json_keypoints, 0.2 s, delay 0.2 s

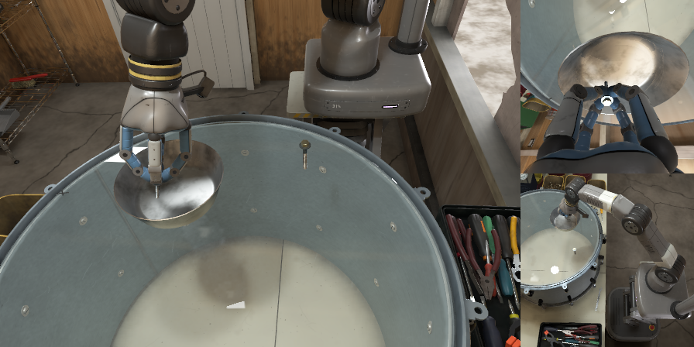R 499 -287 401, 30 -17 -94, 93 29 24, 3, tips 0 -9 121, 8 0 121, 0 8 121, -9 0 120. Camera 822 -83 751, -68 -13 -72, -11 99 -8
{"arm": {"points": [463.1, -266.4, 513.4, 488.1, -290.4, 397.9, 509.7, -283.6, 403.5], "thumb": [0.0, -8.7, 121.1], "index": [7.6, 0.0, 120.8], "middle": [0.0, 8.0, 120.7], "ring": [-8.8, 0.0, 120.5]}}

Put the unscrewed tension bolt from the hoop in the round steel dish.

{"arm": {"points": [463.2, -266.5, 513.2, 476.4, -294.1, 394.6, 521.4, -279.9, 406.3], "thumb": [0.0, -21.4, 121.8], "index": [21.6, 0.0, 122.3], "middle": [0.0, 20.9, 122.4], "ring": [-21.7, 0.0, 122.2]}}
